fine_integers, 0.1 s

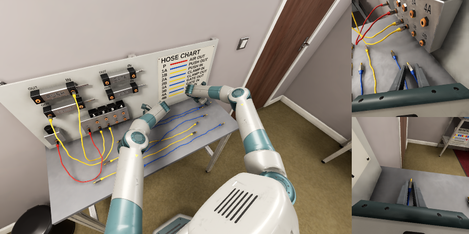R 724 -600 17, -3 -71 -70, -100 4 0, 15. L 746 -8 17, 27 66 -70, 93 -37 0, 31. Base. Camera 111 124 868, 54 -38 -75, -51 -85 6
72438,-60035,1695,17183,-17872,7152,1462,74601,-784,1701,-21188,-14347,-8876,3126,0,0,0

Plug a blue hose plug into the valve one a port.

72430,-59955,1425,17220,-17885,7137,0,74613,-793,1481,-21214,-14360,-8831,3140,14,3,1
